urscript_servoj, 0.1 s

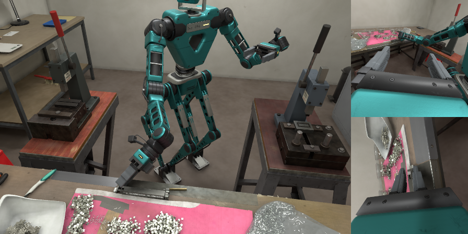R joints 40 27 11 44 136 64 140, 510 -679 777, 5 -86 -50, -44 43 -79, 20. L joints 23 26 -6 114 -72 77 -50, 405 83 1018, 3 -100 -7, -100 -2 -5, 94. Torso joints 130. Camera 1088 -892 1464, -65 50 -57, 60 80 1
servoj([0.6954, 0.4686, 0.1889, 0.7698, 2.3762, 1.1248, 2.4517]) # right
rq_move(201) # right
servoj([0.4020, 0.4593, -0.0988, 1.9817, -1.2480, 1.3378, -0.8674]) # left
rq_move(0) # left
set_torso([0.130])

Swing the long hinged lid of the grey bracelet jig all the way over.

servoj([0.7085, 0.4678, 0.1771, 0.7620, 2.3572, 1.1380, 2.4433]) # right
